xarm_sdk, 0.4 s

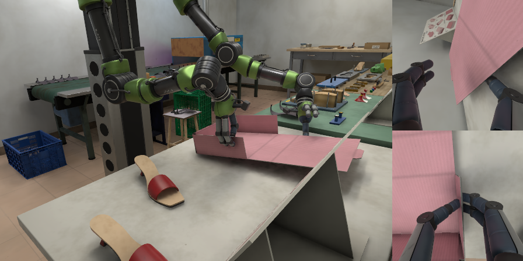R 540 -114 885, 18 0 -98, 2 -100 0, 0, tips 0 -2 142, 12 11 145, -12 10 145. L 717 139 884, 38 -90 -21, -8 20 -98, 90, tips 0 54 145, 12 -53 147, -12 -53 147. Base. Camera 924 -817 1213, -56 76 -34, 81 58 -4
right.set_servo_cartesian([540.4, -113.6, 885.4, 179.9, -10.3, 0.9])
right.set_gripper_position(0)
right.move_thumb(0.0, -2.1, 142.1)
right.move_index(11.5, 11.0, 145.2)
right.move_middle(-11.5, 10.5, 144.7)
left.set_servo_cartesian([716.6, 139.3, 884.3, -102.2, 0.2, -157.3])
left.set_gripper_position(604)
left.move_thumb(0.0, 53.6, 145.4)
left.move_index(11.5, -53.1, 146.8)
left.move_middle(-11.5, -52.9, 146.9)
base.move(0.0, 0.0, 0.0)

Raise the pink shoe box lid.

right.set_servo_cartesian([543.8, -113.4, 879.0, 180.1, -8.1, 0.8])
right.move_thumb(0.0, 18.9, 129.2)
right.move_index(11.5, -12.8, 131.3)
right.move_middle(-11.5, -13.3, 130.9)
left.set_servo_cartesian([715.7, 139.7, 884.4, -102.2, 0.2, -157.2])
left.move_thumb(0.0, 54.5, 145.0)
left.move_index(11.5, -53.8, 146.5)
left.move_middle(-11.5, -53.0, 146.9)
